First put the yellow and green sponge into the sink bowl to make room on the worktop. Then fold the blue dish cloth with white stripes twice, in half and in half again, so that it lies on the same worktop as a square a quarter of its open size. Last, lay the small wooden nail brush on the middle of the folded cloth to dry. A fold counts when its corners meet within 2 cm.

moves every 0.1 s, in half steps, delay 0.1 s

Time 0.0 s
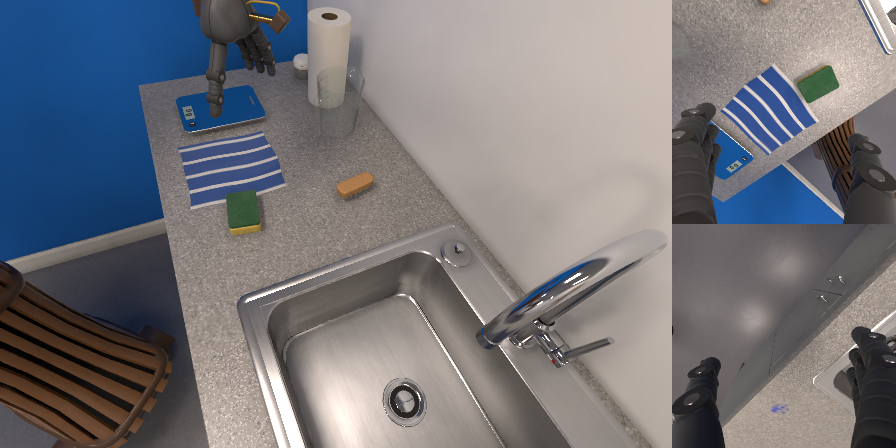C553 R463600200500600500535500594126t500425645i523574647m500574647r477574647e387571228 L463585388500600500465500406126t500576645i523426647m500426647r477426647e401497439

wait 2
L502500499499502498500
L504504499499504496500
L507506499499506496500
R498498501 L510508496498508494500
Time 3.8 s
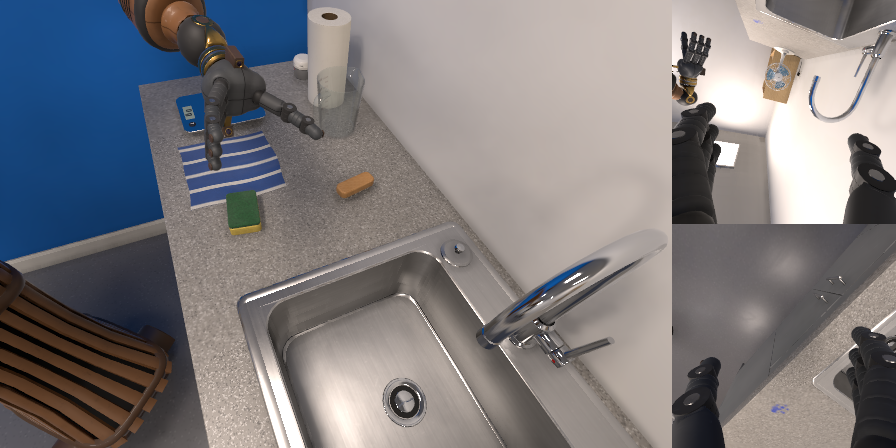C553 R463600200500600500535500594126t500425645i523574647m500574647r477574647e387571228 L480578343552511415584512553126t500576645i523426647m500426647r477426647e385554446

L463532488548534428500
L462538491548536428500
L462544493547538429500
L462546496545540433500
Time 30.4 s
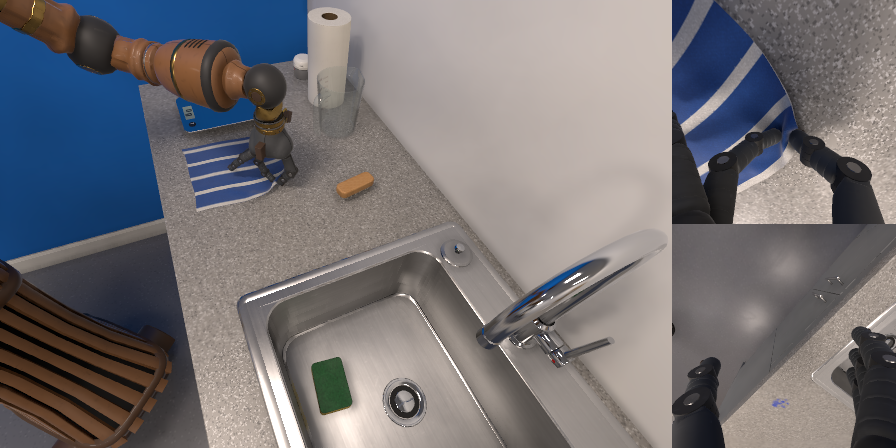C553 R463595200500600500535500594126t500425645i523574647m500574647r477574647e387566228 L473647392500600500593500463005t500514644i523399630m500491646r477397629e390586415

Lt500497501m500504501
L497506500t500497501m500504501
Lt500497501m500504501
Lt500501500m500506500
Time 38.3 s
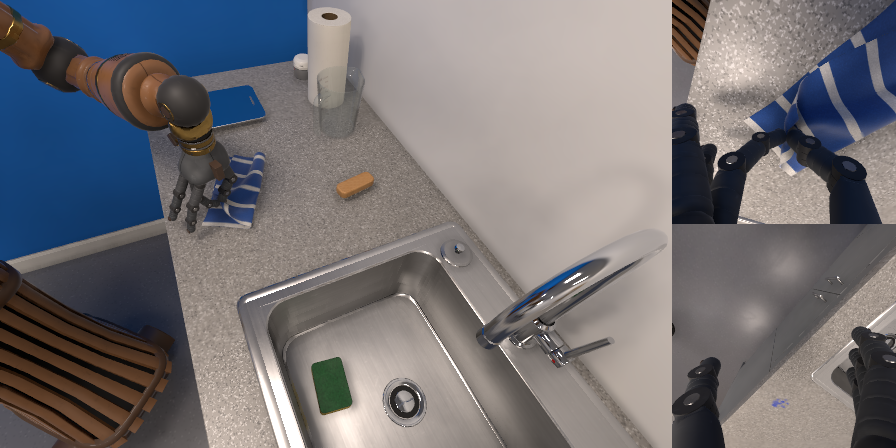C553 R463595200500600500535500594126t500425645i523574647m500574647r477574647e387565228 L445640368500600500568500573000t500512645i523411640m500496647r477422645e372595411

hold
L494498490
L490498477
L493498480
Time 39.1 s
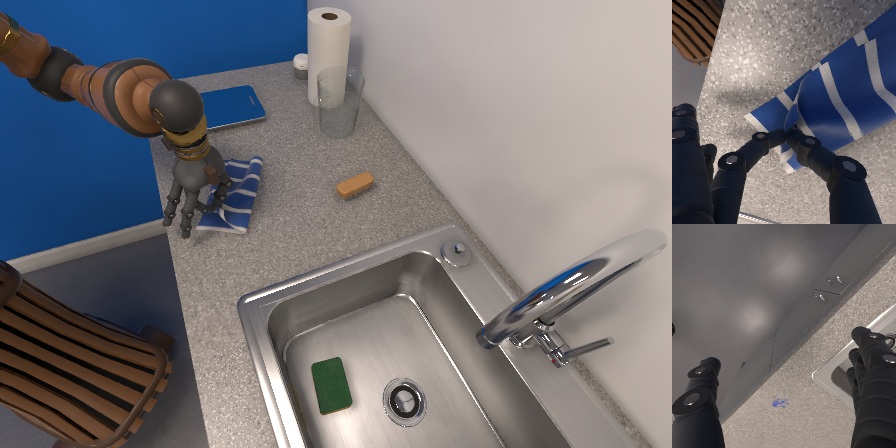C553 R463595200500600500535500594126t500425645i523574647m500574647r477574647e387566228 L444640365500600500568500573000t500512645i523411640m500496647r477422645e371597407

hold
L500500500
Lt500473484i500498499m500538470r500497498
Lt500490493i500494495m500515488r500488493
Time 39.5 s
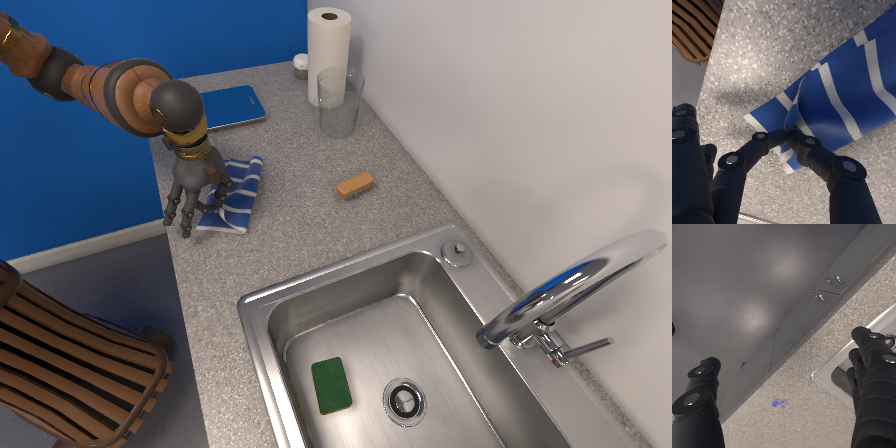C553 R463595200500600500535500594126t500425645i523574647m500574647r477574647e387566228 L444640365500600500568500573000t500512645i523411640m500496647r477422645e371597407

Lt500510499i500488491m500487498r500480487
Lt500516500i500489491m500479500
Lt500520502i500489491m500476501r500487491
Lt500514502m500483502r500492494
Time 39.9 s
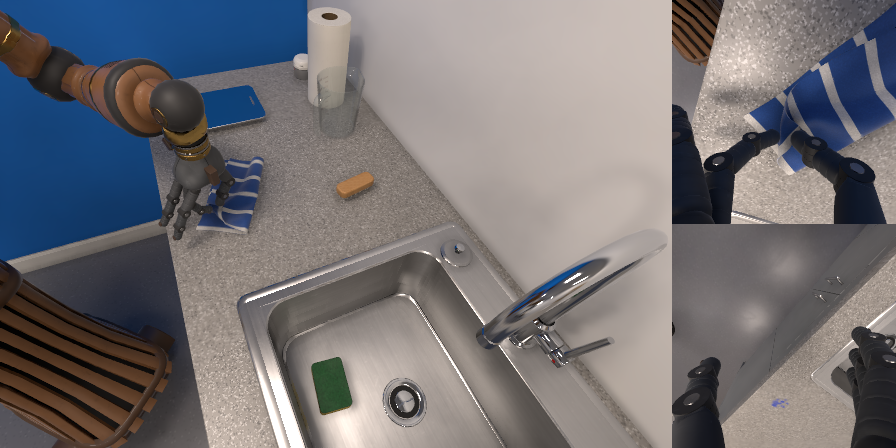C553 R463595200500600500535500594126t500425645i523574647m500574647r477574647e387566228 L444640365500600500568500573017t500519644i523403634m500484645r477404634e371597407

Lt500506501i500496496m500494501r500494496
Lt500501500i500497497
R498498501 Li500497497
Li500497498m500501500
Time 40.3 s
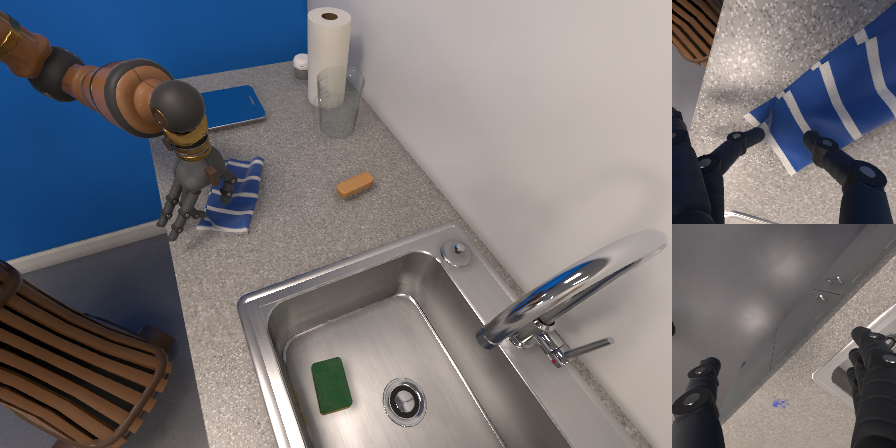C553 R463595200500600500535500594126t500425645i523574647m500574647r477574647e387566228 L444640365500600500568500573037t500528645i523401632m500473647r477398630e371597407

R501498502
Li500497497
L500500500r500498498
hold
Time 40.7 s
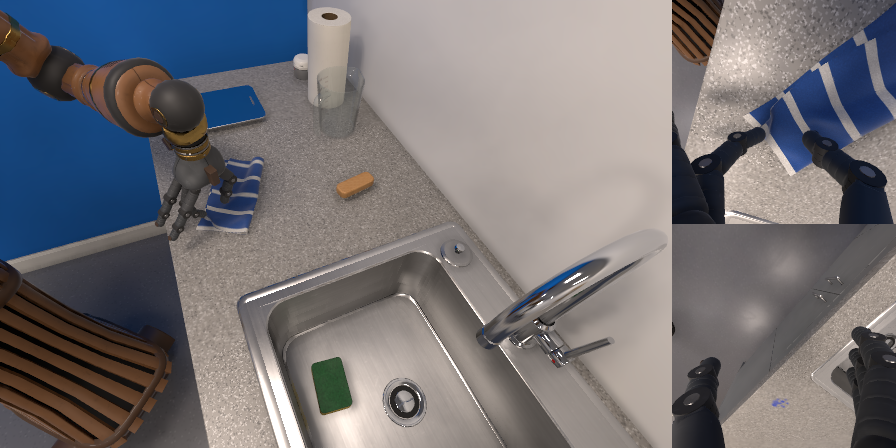C553 R463595200500600500535500594126t500425645i523574647m500574647r477574647e387565228 L444640365500600500568500573036t500528645i523398630m500474647r477399631e371597407

hold
hold
hold
L484504482499500498500
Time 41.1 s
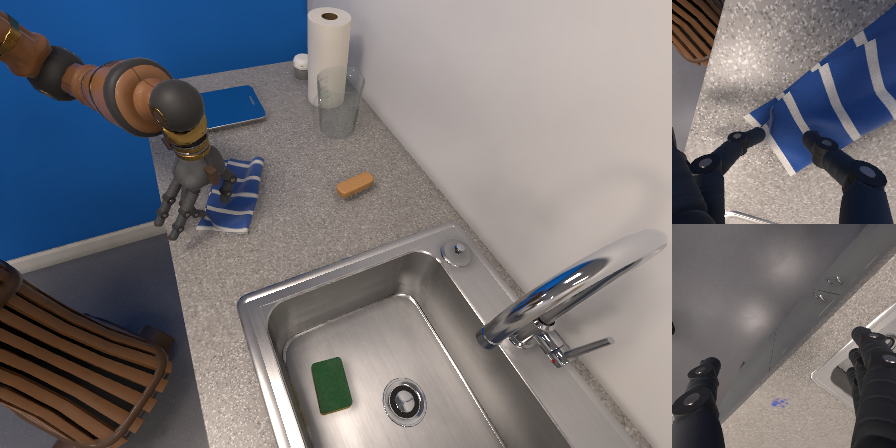C553 R463594200500600500535500594126t500425645i523574647m500574647r477574647e387565228 L444640365500600500568500573036t500528645i523397629m500474647r477399631e371597407

L470508465
L471512470497500497500
L479514479496500495500
L481510482493500495500
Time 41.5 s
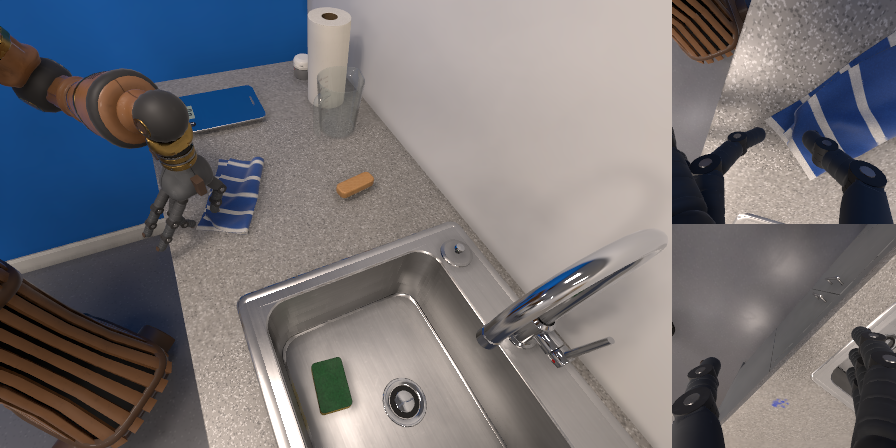C553 R463595200500600500535500594126t500425645i523574647m500574647r477574647e387566228 L439642359502600499568500573036t500528645i523397629m500474647r477399631e365600402

L481502482492500494500
R501500502 L480498480493500492500
L480498480493500492500
L481510482493500492500
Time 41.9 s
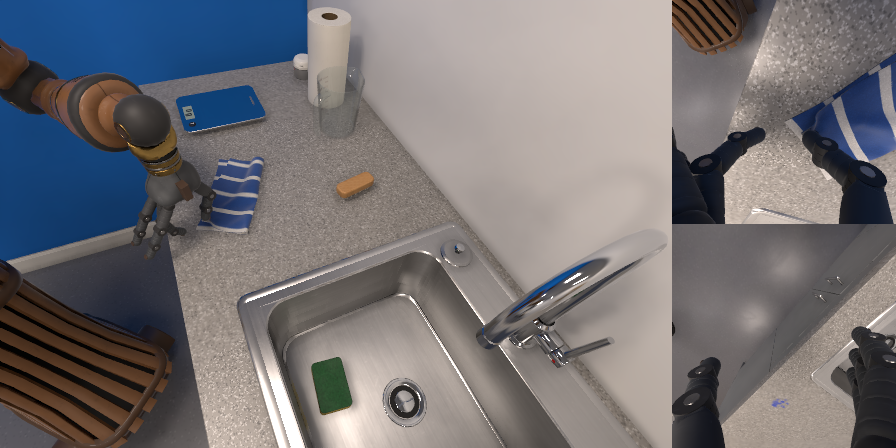C553 R463595200500600500535500594126t500425645i523574647m500574647r477574647e387566228 L435643355507600493568500573036t500528645i523397629m500474647r477399631e358601401

L485520486495500494500
L492516494
L497502500
L500472500504500505500
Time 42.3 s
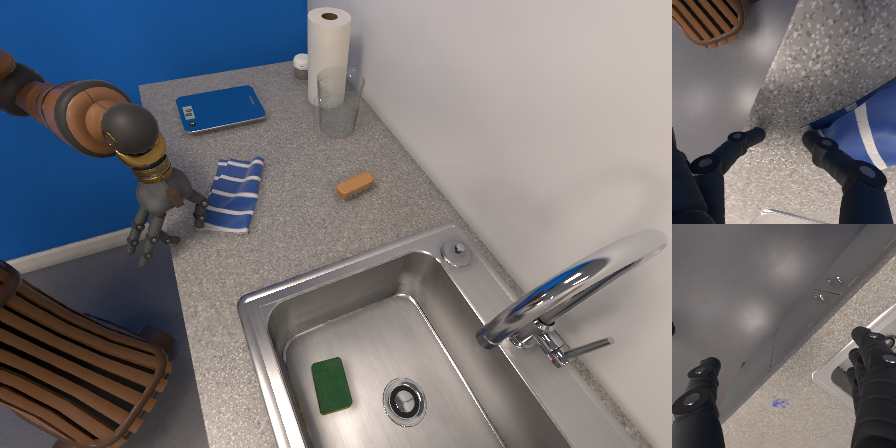C553 R463595200500600500535500594126t500425645i523574647m500574647r477574647e387565228 L432646352510599490568500573036t500528645i523397629m500474647r477399631e352602399

L500450500507500508500
L502464499
hold
hold
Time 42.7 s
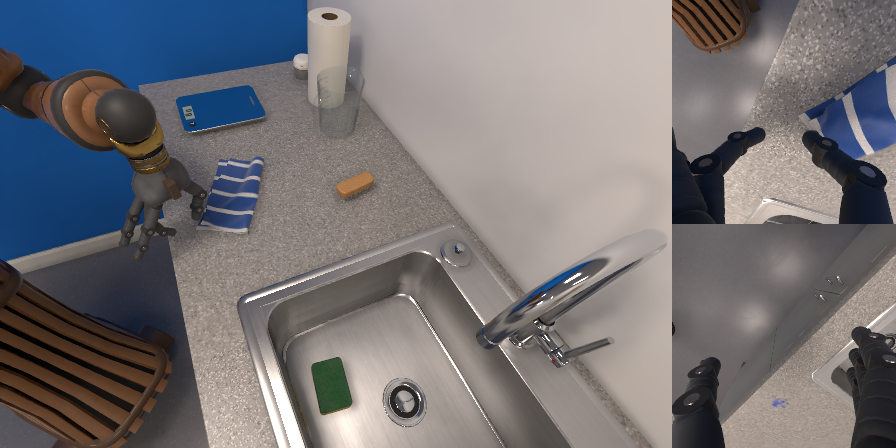C553 R463595200500600500535500594126t500425645i523574647m500574647r477574647e387565228 L432639352507600493568500573036t500528645i523397629m500474647r477399631e356602398

hold
L508494512502520499500t500504500m500496500
L520490523503542500500t500509500m500491500
R502500499 L532488533503558500500m500492500
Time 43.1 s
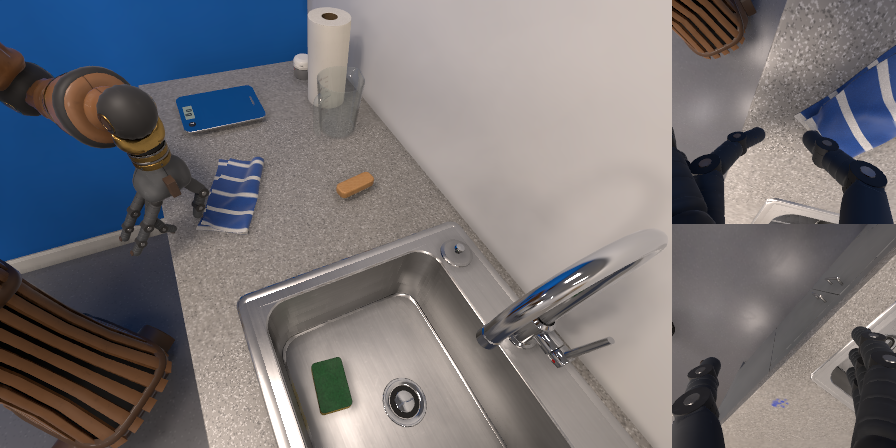C553 R462594200500600500535500594126t500425645i523574647m500574647r477574647e387565228 L433638354507600493575499566039t500529645i523397629m500472647r477399631e357602400

L539488541503570500500
L541486547504578499500
L539488551503580497500
L536492550503580497500
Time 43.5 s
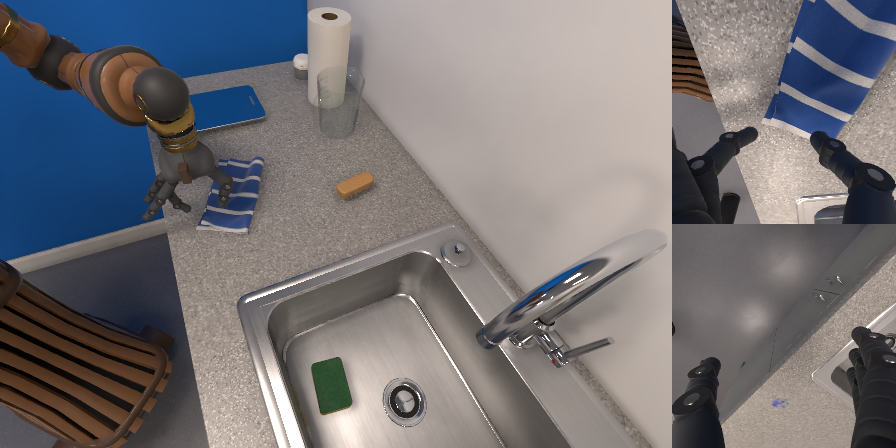C553 R463595200500600500535500594126t500425645i523574647m500574647r477574647e387565228 L442636363503600494599498516053t500536645i523397629m500466647r477399631e369595412

L535494552504580499500
L535496552504580499500
L538500552503580497500
L538502552503580497500
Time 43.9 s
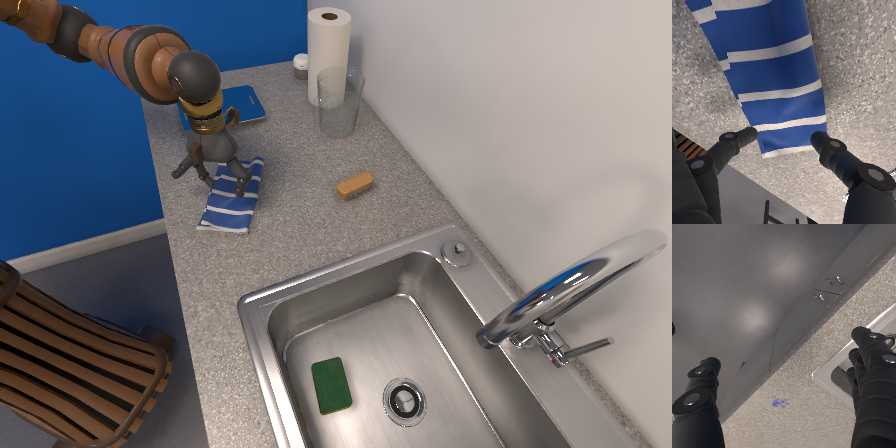C553 R463594200500600500535500594126t500425645i523574647m500574647r477574647e387565228 L450635375500600495589498455053t500536645i523397629m500466647r477399631e377585422

L535500552504580499500
L535500552503580497500
L535500552503580497500
L531504547504578499500
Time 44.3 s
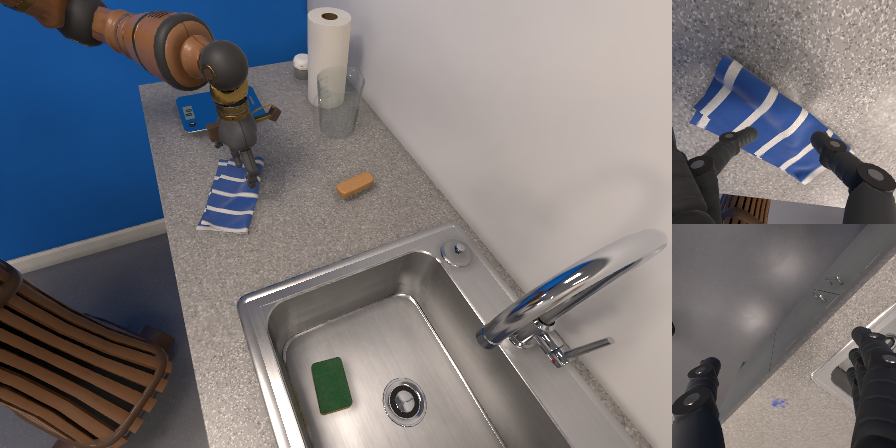C553 R463594200500600500535500594126t500425645i523574647m500574647r477574647e387565228 L459635387499600498546498411053t500536645i523397629m500466647r477399631e382579427

L526508541504570499500
L510520529503546497500
L495528515502520499500
L490526506502506499500
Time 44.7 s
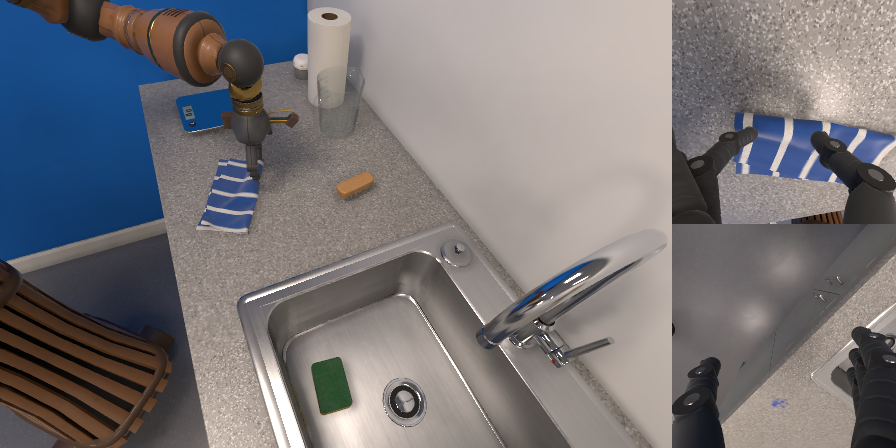C553 R463595200500600500535500594126t500425645i523574647m500574647r477574647e387565228 L463639395500600500505500400053t500536645i523397629m500466647r477399631e384577428

L487518501
L486514499
L486514499500500500500
L489514499
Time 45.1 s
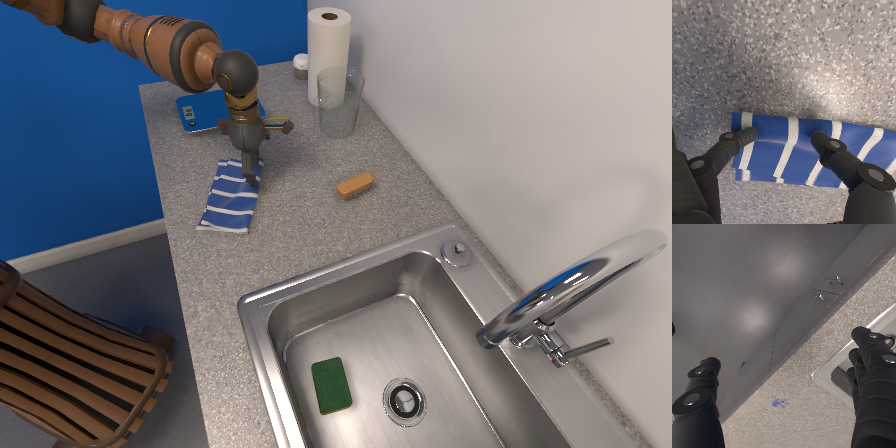C553 R463594200500600500535500594126t500425645i523574647m500574647r477574647e387565228 L460643395500600501503501400053t500536645i523397629m500466647r477399631e382578428

L489514499
L490510501
L494506500
L497502500
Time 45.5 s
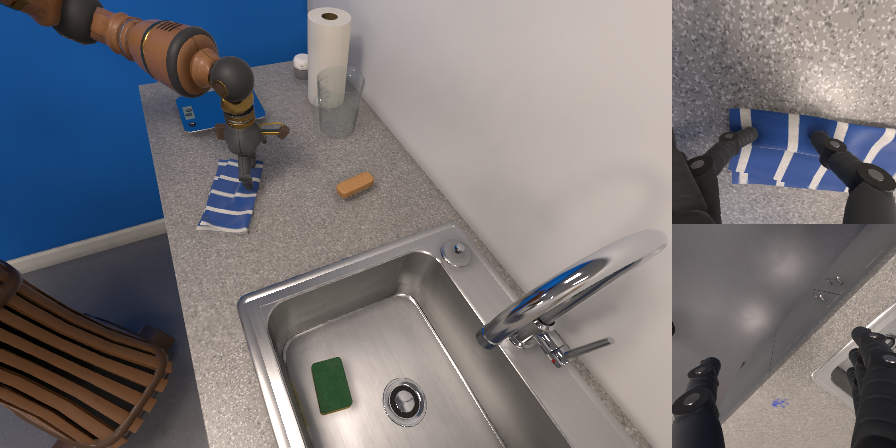C553 R463594200500600500535500594126t500425645i523574647m500574647r477574647e387565228 L458646395500600501503501400053t500536645i523397629m500466647r477399631e380579428

hold
R498498501 L497488500
L496478501
L498468501
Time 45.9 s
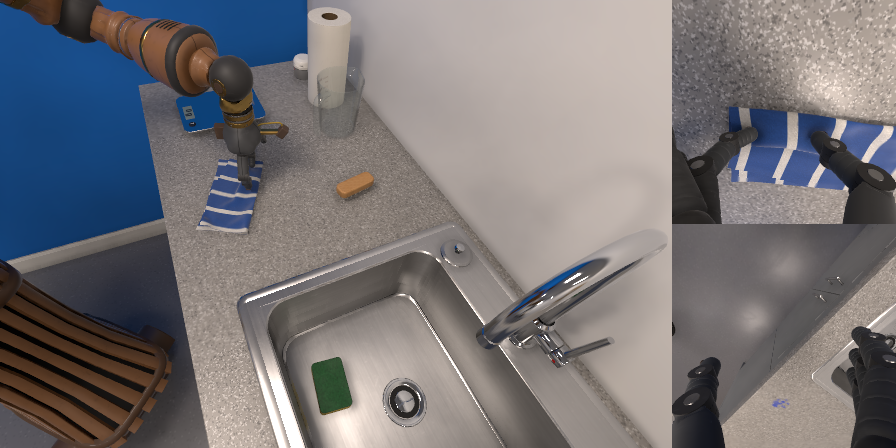C553 R462594200500600500535500594126t500425645i523574647m500574647r477574647e387565228 L457644395500600501503501400053t500536645i523397629m500466647r477399631e379579429

L500462500
L500474500
hold
hold
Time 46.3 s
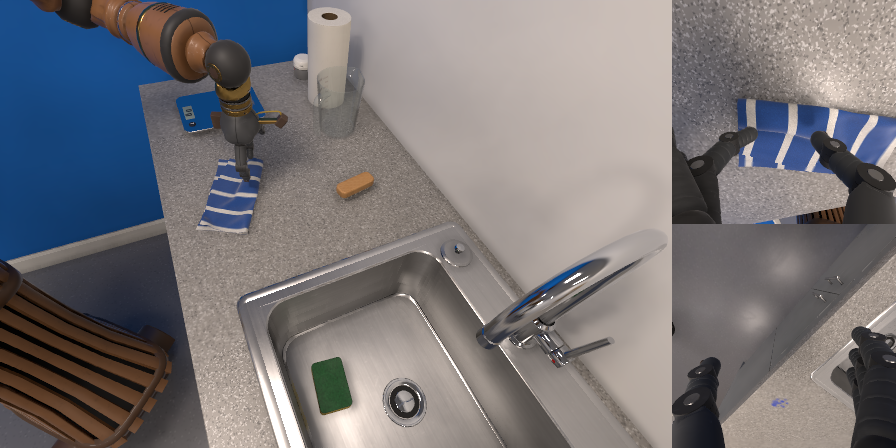C553 R463595200500600500535500594126t500425645i523574647m500574647r477574647e387565228 L457638395500600501503501400053t500536645i523397629m500466647r477399631e381573433

R496500498 L498498504500480500500t500496500m500504500r500498498
L498500510500456500500t500495500m500505500
L496500514501440502500m500505500
R500498500 L495500518501430502500t500495500m500505500r500498498
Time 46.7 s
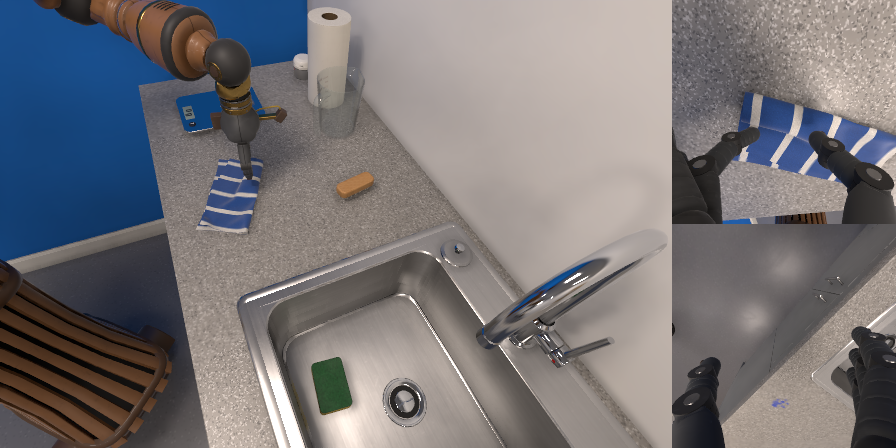C553 R463595200500600500535500594126t500425645i523574647m500574647r477574647e387566228 L457638396500600501526501403047t500534645i523397629m500469647r477399631e381572434

L493500519501426502500t500495500m500505500
L493500519501426502500t500497500m500506499r500498498
L495498518501426502500t500487497i500504504m500520494r500500499
L495498518501426502500t500496499i500500501m500506498r500498498
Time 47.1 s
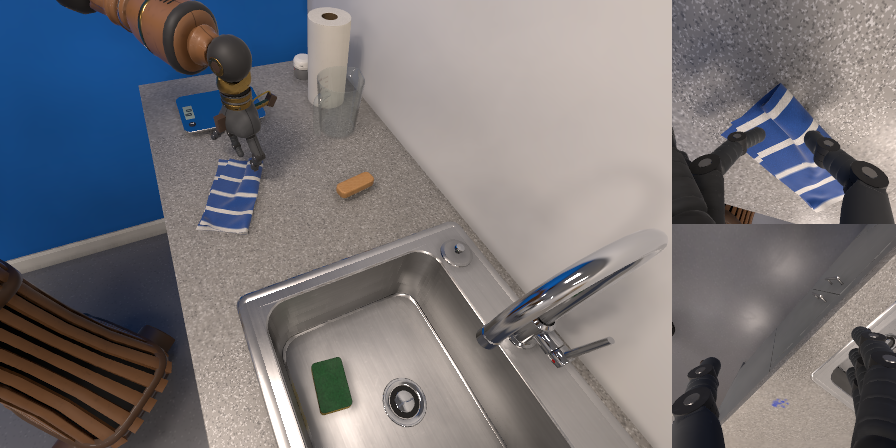C553 R463595200500600500535500594126t500425645i523574647m500574647r477574647e387565228 L456639400498600501574502433037t500529645i523397629m500475646r477400632e381568437

L493502517500426503500t500499500m500497501r500496496
L495504515501428502500i500499499m500490503r500497498
L495508515501434502500t500503501
L495518515501444502500i500498498r500496496
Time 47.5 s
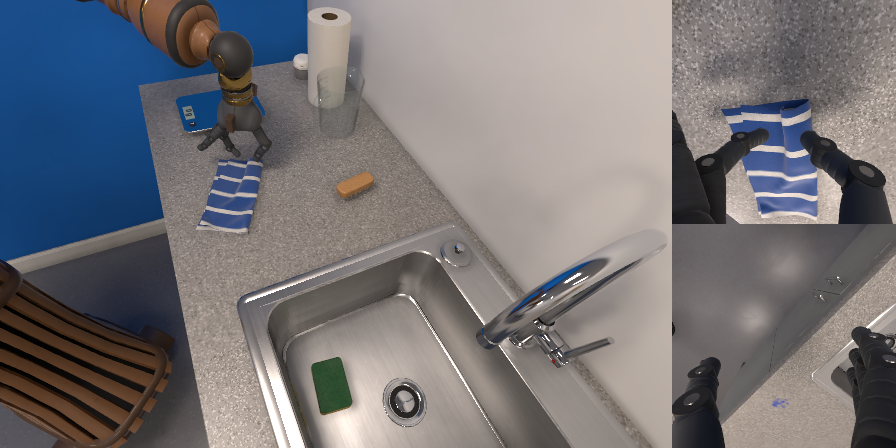C553 R463595200500600500535500594126t500425645i523574647m500574647r477574647e387565228 L455639404496600500598504483032t500526644i523399631m500476646r477400632e381564439

L496530511500466500500r500497497
L500534503r500498498
L500522500
L499506498
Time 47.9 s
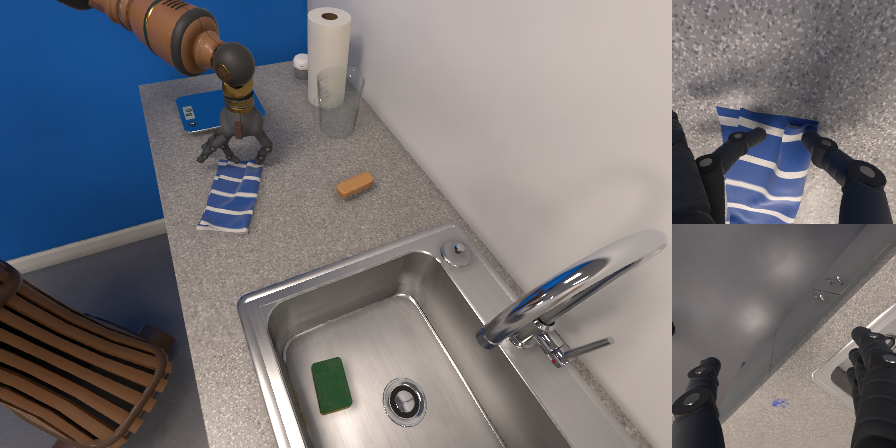C553 R463595200500600500535500594126t500425645i523574647m500574647r477574647e387565228 L454646406496600499600504504035t500527645i523399631m500474646r477398629e379567438

hold
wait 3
L500500500
hold
hold
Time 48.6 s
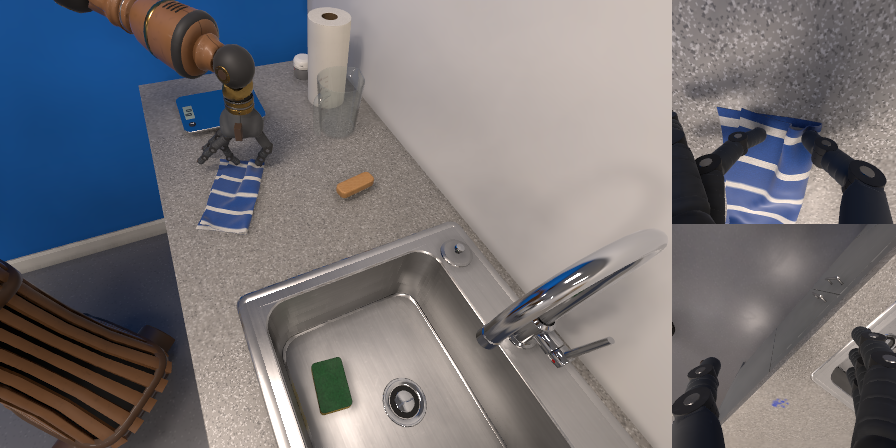C553 R463595200500600500535500594126t500425645i523574647m500574647r477574647e387565228 L454646406496600499600504503035t500527645i523399631m500474647r477398629e379568437

L498500501
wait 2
L500500500t500501500
Lt500505500m500495500
L497504500500500497500t500516500m500487500
L494504500t500520500m500486500
L492502499500500497500t500520500
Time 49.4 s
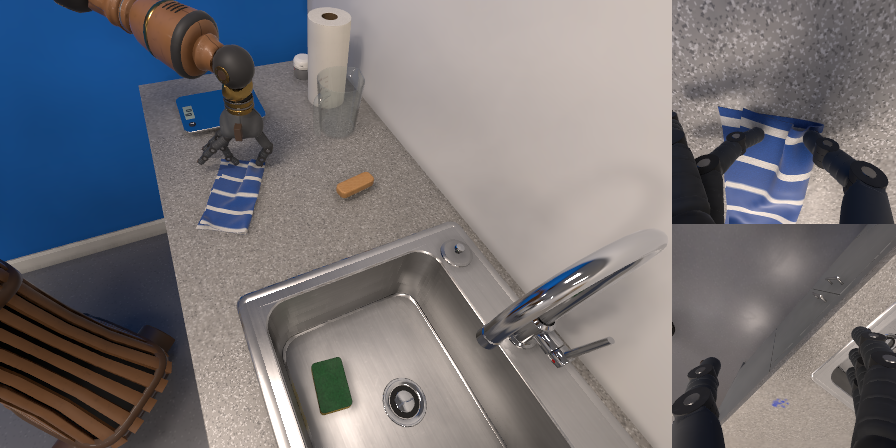C553 R463595200500600500535500594126t500425645i523574647m500574647r477574647e387565228 L454646406497600499600503503041t500530644i523399631m500470647r477398629e379568438

L492502499t500516499
L493502501
L496502498
R502500499 L496502498t500497501i500499499m500505500r500501501
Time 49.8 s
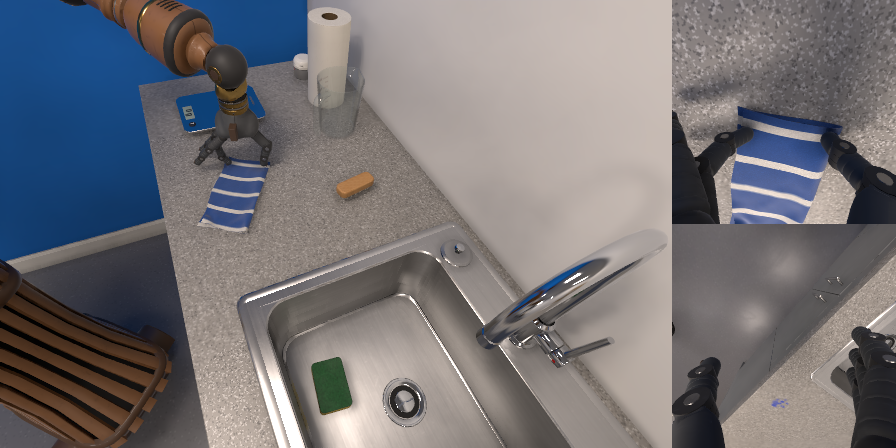C553 R463594200500600500535500594126t500425645i523574647m500574647r477574647e387565228 L452646406499600499600501503068t500548644i523399631m500462646r477398629e377566439

L494504500t500489500i500501501m500513498r500505504
L493504498t500482499i500505504m500520496r500506505
L492504499t500483499i500507506m500518496r500506505
Li500508506m500510499r500506505
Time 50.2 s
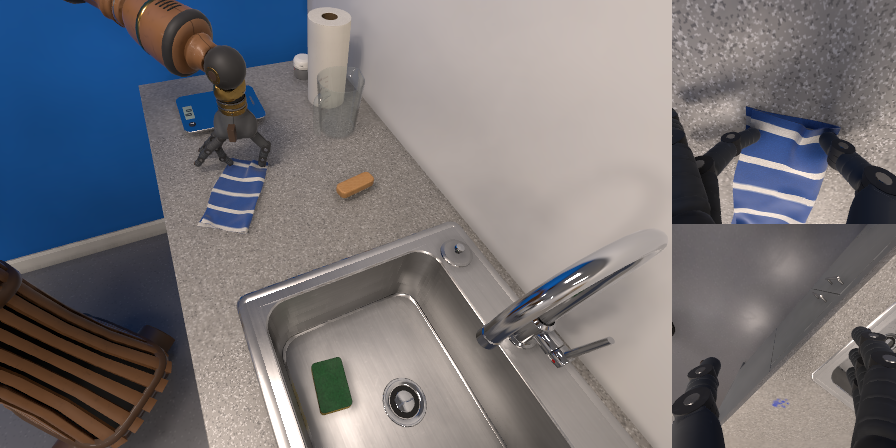C553 R463595199500600500535500594126t500425645i523574647m500574647r477574647e387565228 L451647405499600499600501503053t500543644i523401632m500472645r477401632e377565440

L495502504t500501501i500494495m500485503r500495496
Lt500509502i500493494m500479504
Lt500511502r500493494
Lt500512502i500496497m500488501
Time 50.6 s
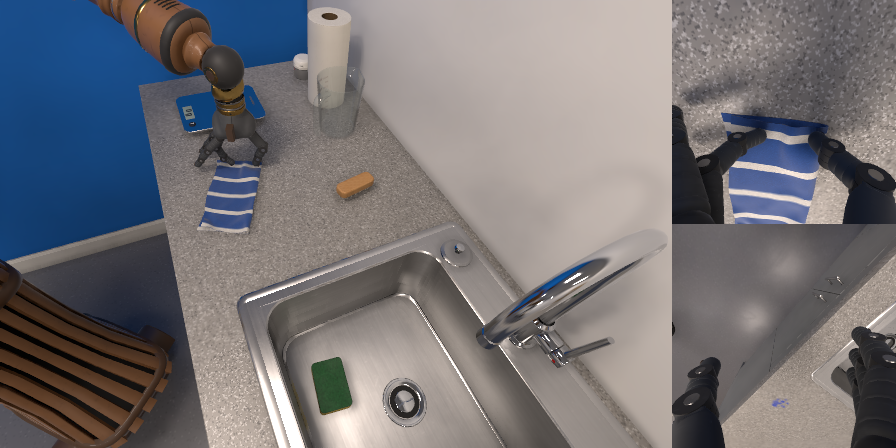C553 R463595200500600500535500594126t500425645i523574647m500574647r477574647e387565228 L451647406499600500600501503046t500534644i523401633m500471646r477401632e377564441

Lt500510501m500492500
Lt500509500m500494500
Lt500507500m500495500
hold
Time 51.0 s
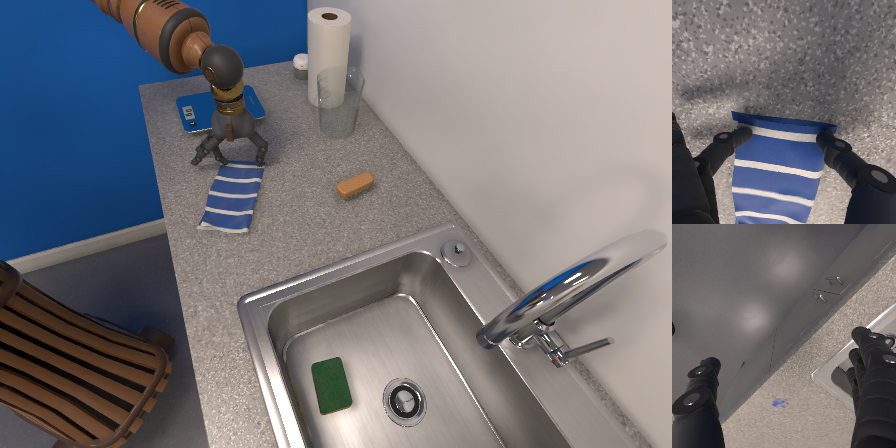C553 R463594200500600500535500594126t500425645i523574647m500574647r477574647e387565228 L451646406499600500600501503065t500543645i523398630m500460646r477397629e377564441

Lt500504500i500498498
L500492500t500503500
L500470500t500502500
L502454487500506503500t500498500m500501500
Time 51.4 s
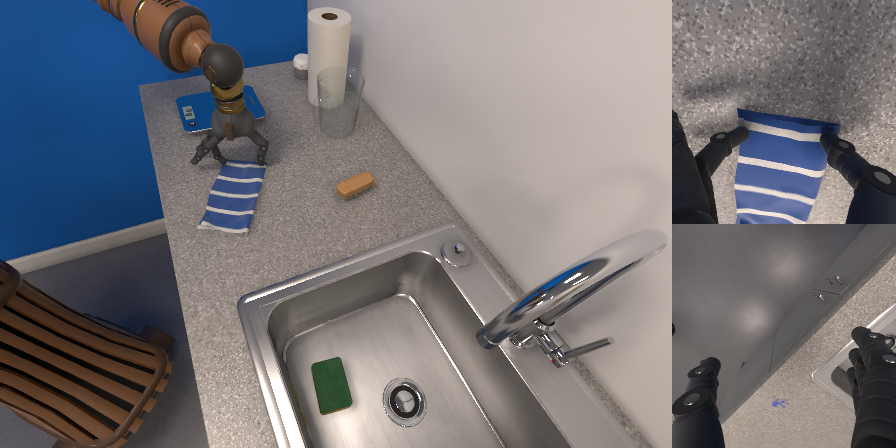C553 R463595200500600500535500594126t500425645i523574647m500574647r477574647e387565228 L451645406499600499600501503072t500547645i523399631m500457647r477397629e377563441

L506450458500522500500t500496500m500503500
L509458431500536500500t500495500
L510476414500544500500
L512492407499548498500
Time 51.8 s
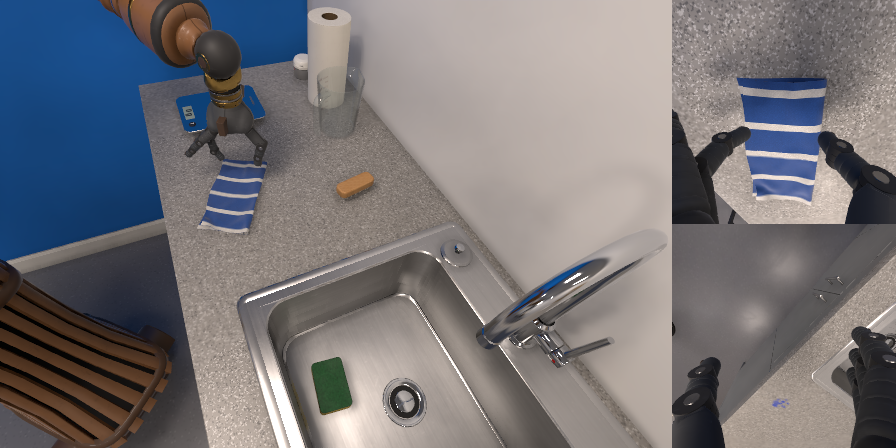C553 R462594200500600500535500594126t500425645i523574647m500574647r477574647e387566228 L452635395498600500599502483067t500543645i523399631m500459647r477397629e380563440

L513498403499550498500
L515498402500552500500
L513496403500550500500
L511496410502546499500
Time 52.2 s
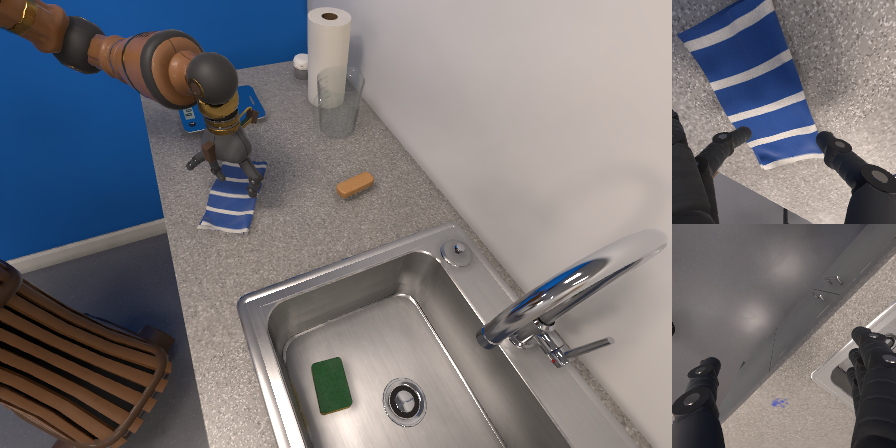C553 R463594200500600500535500594126t500425645i523574647m500574647r477574647e387565228 L455635373498600499584501446065t500542645i523399631m500459647r477397629e381588417

L507498432502536499500
L503498455500524500500
L503498479
L502500496499502498500
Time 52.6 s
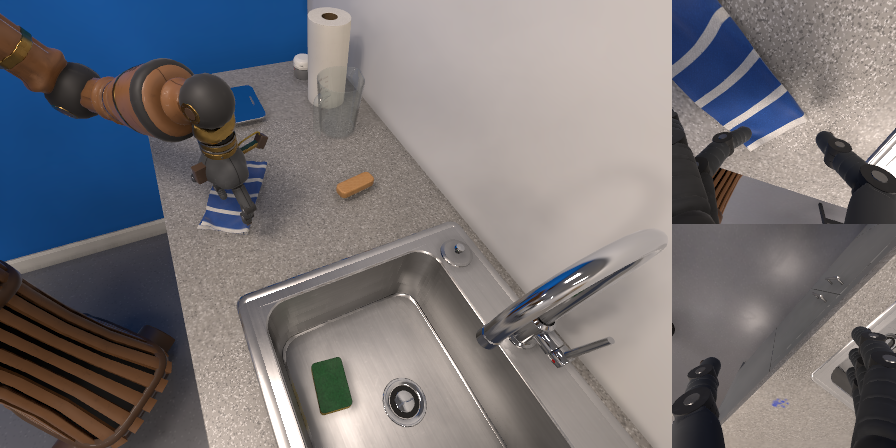C553 R463595200500600500535500594126t500425645i523574647m500574647r477574647e387565228 L457634359499600500569501428065t500542645i523399631m500459647r477397629e383599396

hold
hold
L499508498502504499500t500495500i500498498m500505500
L502516499502506499500t500488500m500512500
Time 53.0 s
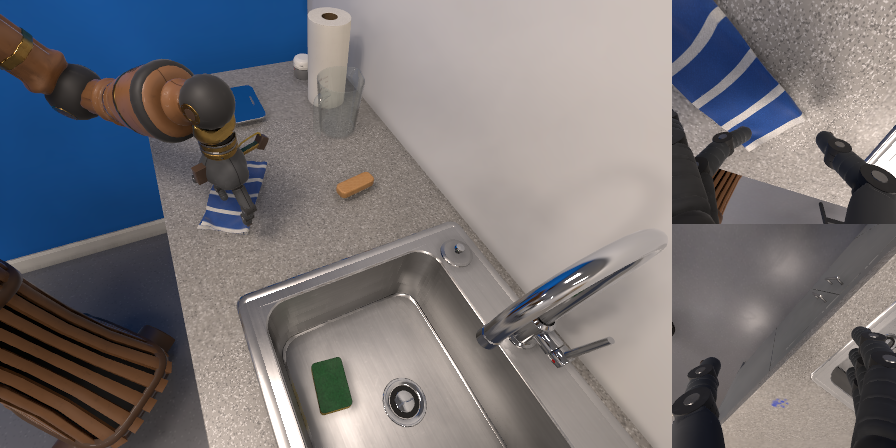C553 R463594200500600500535500594126t500425645i523574647m500574647r477574647e387565228 L457634360499600500569500427065t500542645i523399631m500459647r477397629e383599396

L502520499m500512500
L500520500t500492500m500507500
L498518501t500491498i500499499m500513497r500502502
L498516501t500497500i500498498m500503500r500500501
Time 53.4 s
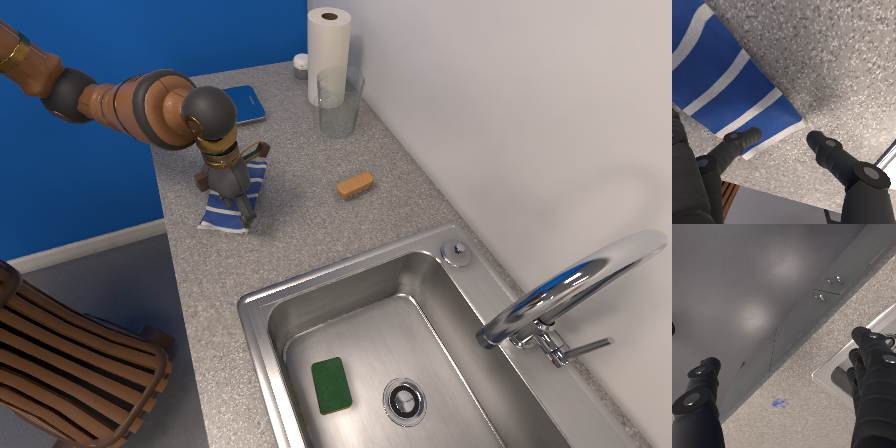C553 R463595200500600500535500594126t500425645i523574647m500574647r477574647e387565228 L457639359500600500567501426044t500532645i523400631m500470647r477397629e382600394

L497516500t500491498m500513497r500502501
L499514498t500480494i500501501m500526491r500503503
L500512500t500496499i500497497m500505499r500500499
L501514502t500504501i500496496m500491503r500496496
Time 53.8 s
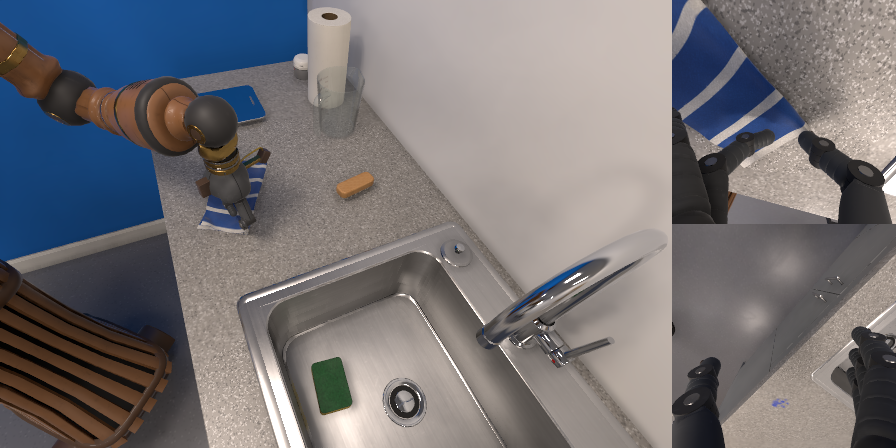C553 R463595200500600500535500594126t500425645i523574647m500574647r477574647e387565228 L457642359500600500567500426013t500520642i523401633m500489642r477401633e380601393

L500516500t500510503i500496496r500496496
R497498500 L497512500
L498506501i500496496
R499500498 L500502500i500496496
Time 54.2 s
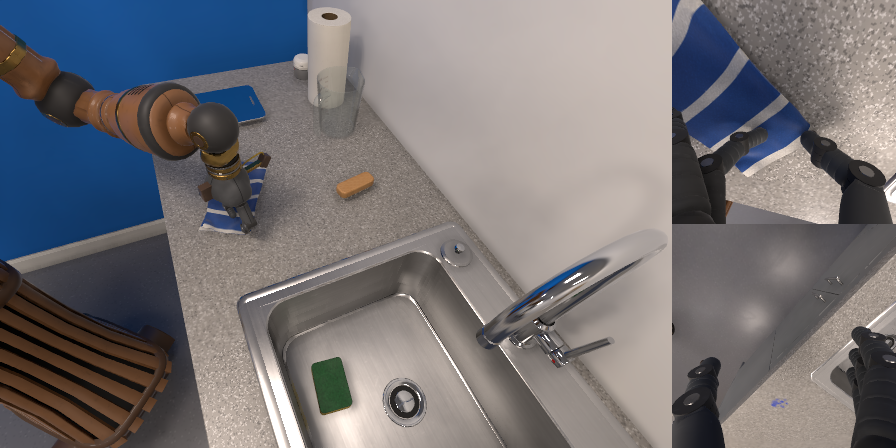C553 R463594200500600500535500594126t500425645i523574647m500574647r477574647e387565228 L457646360500600500567500426033t500526644i523401632m500475646r477398629e379601393

L502500496m500499500
R502500499
hold
hold
